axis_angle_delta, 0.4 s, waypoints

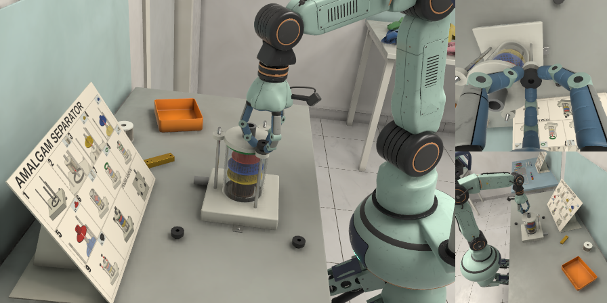R 350 118 212, 0 0 -100, 68 73 0, 22, tips 0 -19 146, 17 8 146, -17 10 146. Base. Camera 494 969 685, -7 -86 -51, -100 4 7

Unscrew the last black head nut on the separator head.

position: 0.2 0.0 0.1; rotation: 0.00 -0.01 1.00 51.3; gripper: 0.8; thumb: 0.0 1.5 -0.7; index: -1.9 -0.8 -1.1; middle: 2.1 -1.1 -1.2
base: 0.0 0.0 0.0
